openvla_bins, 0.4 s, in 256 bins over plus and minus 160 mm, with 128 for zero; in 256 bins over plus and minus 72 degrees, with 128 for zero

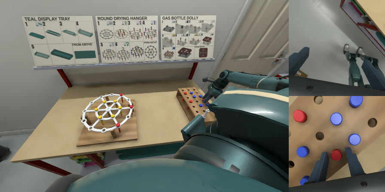R 440 26 704, -19 68 71, 40 -61 69, 35. L -545 205 147, 0 75 67, 79 -40 45, 110. Base. Head -37 42. Camera 1412, 0 -75 -67

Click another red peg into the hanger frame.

128 128 128 128 128 128 1 128 128 128 128 128 128 255 128 128 128 128 128
